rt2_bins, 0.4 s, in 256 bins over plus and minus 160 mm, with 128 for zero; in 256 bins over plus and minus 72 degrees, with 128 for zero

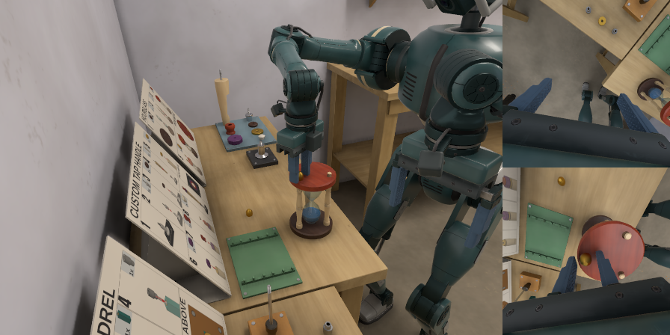R 504 -73 1002, 1 -1 -100, -98 -19 -1, 33. L 519 237 1080, 1 0 -100, 0 -100 0, 110. Base. Camera 946 418 1423, -46 -72 -52, -82 57 -7

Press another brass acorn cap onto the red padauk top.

0 130 122 139 128 128 128 179 128 128 128 128 128 128 0 128 128 128
